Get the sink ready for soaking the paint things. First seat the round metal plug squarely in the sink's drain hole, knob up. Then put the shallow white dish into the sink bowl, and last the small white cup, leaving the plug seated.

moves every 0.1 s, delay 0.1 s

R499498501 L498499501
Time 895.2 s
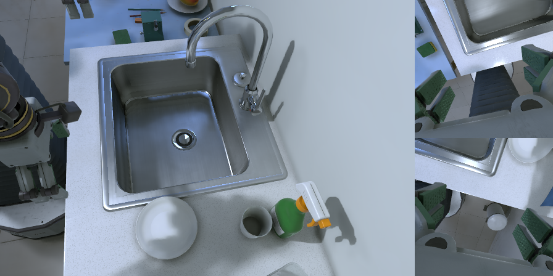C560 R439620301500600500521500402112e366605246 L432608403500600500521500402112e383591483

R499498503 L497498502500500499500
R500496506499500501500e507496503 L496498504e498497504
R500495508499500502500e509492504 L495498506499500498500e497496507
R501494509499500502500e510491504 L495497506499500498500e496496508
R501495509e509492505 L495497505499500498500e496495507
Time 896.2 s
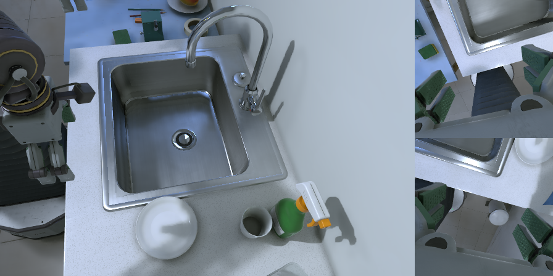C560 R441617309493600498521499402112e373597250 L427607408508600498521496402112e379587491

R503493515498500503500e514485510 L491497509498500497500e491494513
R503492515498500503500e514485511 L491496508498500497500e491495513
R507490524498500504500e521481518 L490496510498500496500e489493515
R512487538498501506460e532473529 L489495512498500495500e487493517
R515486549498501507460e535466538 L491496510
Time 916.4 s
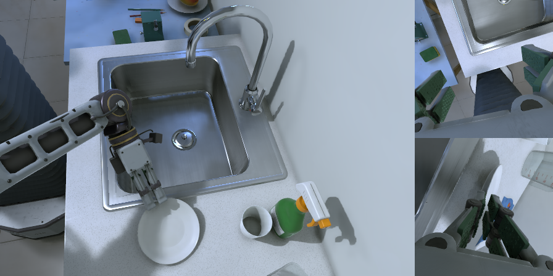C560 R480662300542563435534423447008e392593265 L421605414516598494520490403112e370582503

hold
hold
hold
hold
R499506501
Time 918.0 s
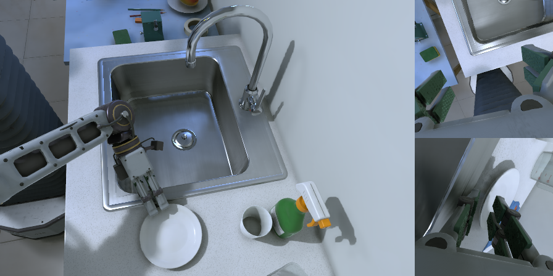C560 R480671300542563435534422447025e394596267 L421605414517598494520490403112e370582503

R503502493
R503503489
R504502488
R503501490e499507498
R502501492e499508498
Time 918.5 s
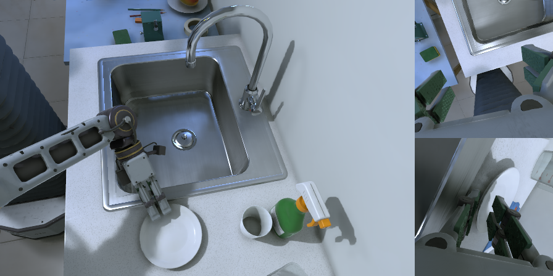C560 R482672296542563435534423447024e394597266 L421605414517598494520490403112e370582503

R501501495500500500475e501506500
hold
hold
hold
hold
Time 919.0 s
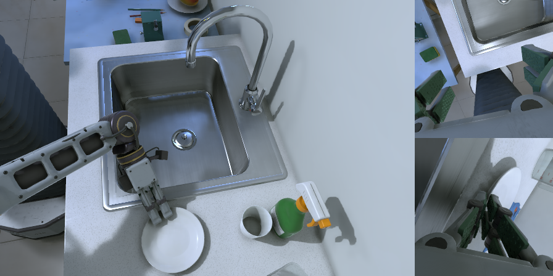C560 R483673294542563435534423447005e393599265 L421605414516598494520490403112e370581503

R498497501
R498497501500500500500
R499492501
R499486501
R499479501
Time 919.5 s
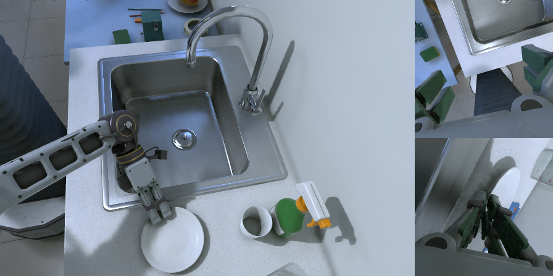C560 R483672294542563435534423447005e392599265 L421605414517598494520490403112e370581503

R499475501
R498477501
R498483501
R499490501
hold
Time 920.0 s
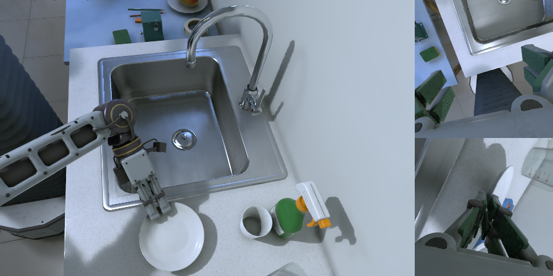C560 R483662294542564435534423446004e390597263 L421605414517598494520490403112e370581503

hold
hold
R498497511499502499500
R498496523499503499500e518495518
R499496538499504500500e526493528
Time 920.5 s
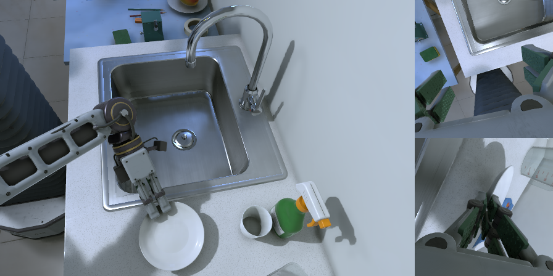C560 R483662297541563434533423446004e394596266 L421605414517598494520491403112e370582503

R499495549500506500500
R498495554499506499500
R498496554499505499500
R497497554500504500500e527501543
R497497554500503500500e524501544
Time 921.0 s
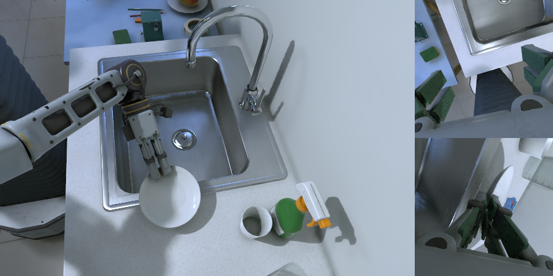C560 R482661321534563430528422444004e406595282 L421605414516598494521490403112e370582503

R498499555e521502545
R497506553500501499500e518507544
R497517547500503499500e517513547
R498531537500505500500e514512548
R498542521500507500500e510518540
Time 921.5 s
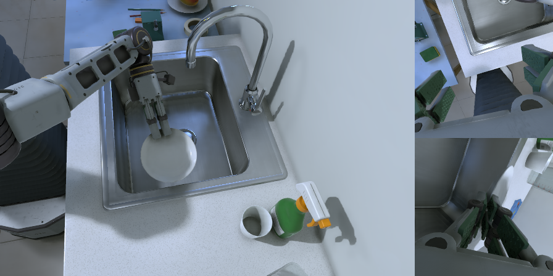C560 R480665350530563429524422442004e415598306 L421605414517598494521490403112e370582503

R499548508500508499500e506527529
R498552499500508499500e503533523
R498552496500508499500
R499550495500507499500
R498550496500505500500
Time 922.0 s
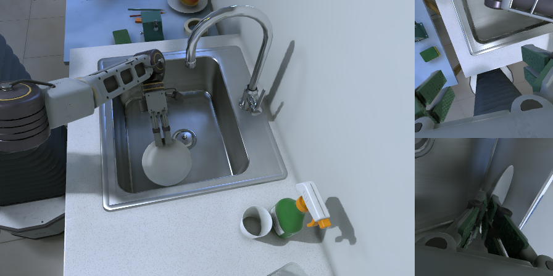C560 R479692355519563425515422439004e418612322 L421605414517598494520490403112e370581503

R499541498
R499530499500501499500
R499516499e498511512
R499507499500500500517
hold
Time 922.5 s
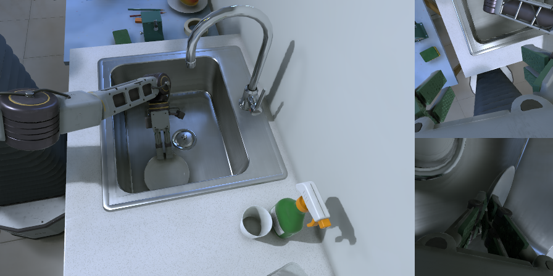C560 R479713354514563423511422438004e416625330 L421605414517598494520490403112e370582503

hold
hold
hold
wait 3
R499498499
R499498498
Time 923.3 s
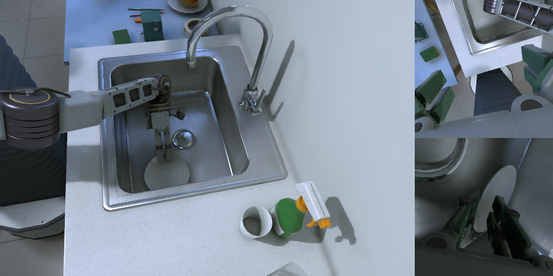C560 R479713354514563424511422438023e416625330 L421605414517598494520490403112e370582503

hold
hold
hold
R497496508
R496491515
R496479516501499498500
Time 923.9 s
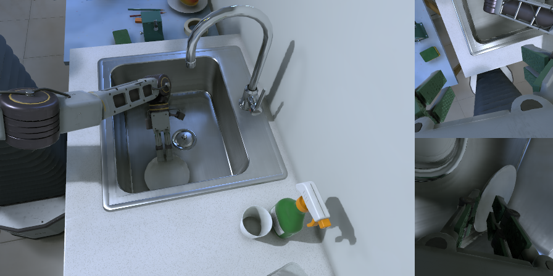C560 R479713354514563424511422438023e416625331 L421605414517598494520490403112e370582503

R498466510502499496500
R503459495504498493500e504473476
R506458480505497492500e501468462
R509459470507497491500e497471453
R510460467508497491500e493473452
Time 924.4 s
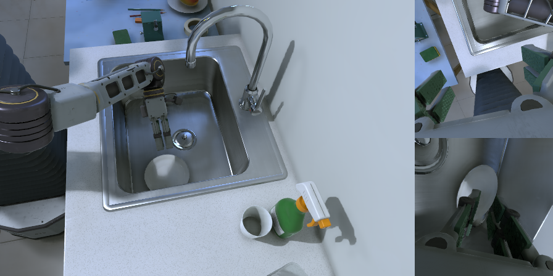C560 R480696355523566428507425434023e417613320 L421605414517598494520490403112e370582503

R511462466509497491500e488475452
R513461466510497491540
R514464465510498491540
R516467464511498492540
R521472463512499492540
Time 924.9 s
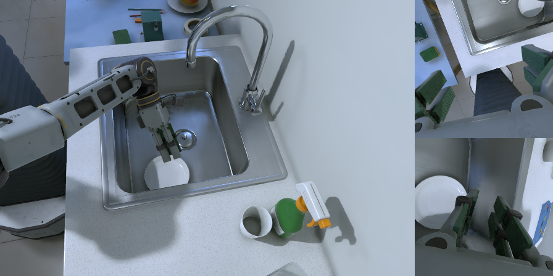C560 R488676337539573443499439421036e411600292 L421605414517598494520490403112e370582503

R526476463513501491540e481496470
R531481464514502491529e485498478
R533485465514503492500e489500485
R534488465513504492500
R535488465512503492500
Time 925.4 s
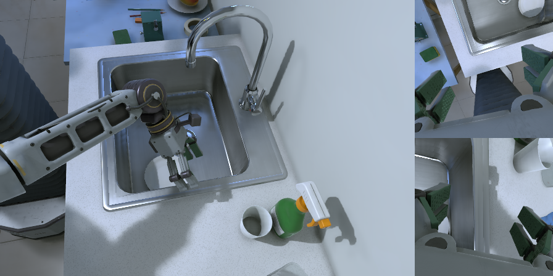C560 R504664317549579462490462408104e401598275 L421605414517598494520490403112e370582503

R534487465512503493500
R534488465512503493500
R534488466513503493500
R532489468513502493500e507503507
R525491475511501495500
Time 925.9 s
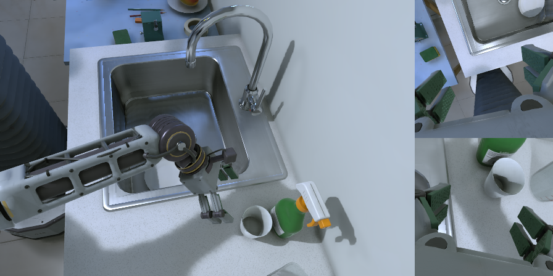C560 R525659298556580478481486403104e399601272 L421605414517598494520490403112e370582503

R518492483508501496500
R508495492504501498500
R501497499
hold
hold
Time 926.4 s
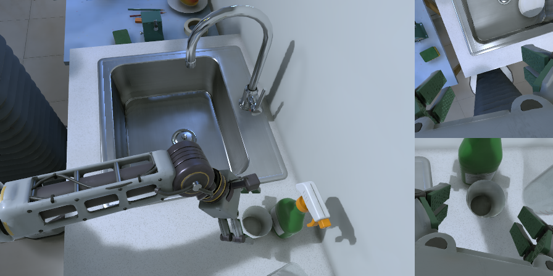C560 R534656289560579487478500402104e401601274 L421605414517598494520490403112e370582503

hold
hold
R499499502
R498499503
hold
hold
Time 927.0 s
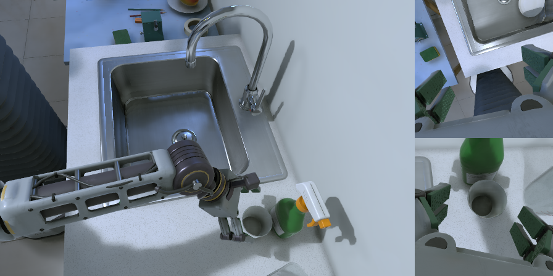C560 R534656290560579487478500402104e401602274 L421605414517598494520490403112e370582503

hold
R504505497
R509513494
R512518494
R512517495
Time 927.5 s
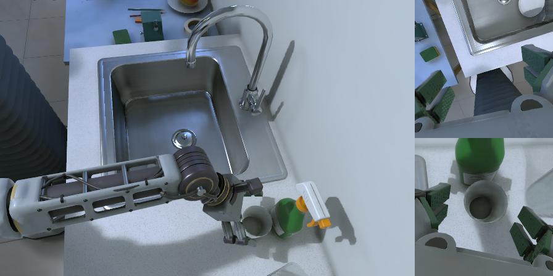C560 R537661288560579487478500402104e403603277 L421605414517598494520490403112e370582503

R510514497
R507509498500500499500
R502503500
hold
hold
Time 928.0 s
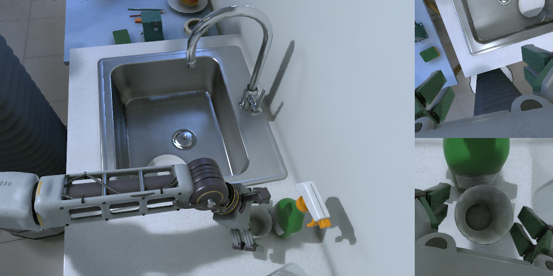C560 R542667287560579487478500402104e407608284 L421605414517598494520490403112e370582503

R498497501500500500460
R498497501500500500460
R498498501500500500460
R498498501500500500460
R498497501500500500474
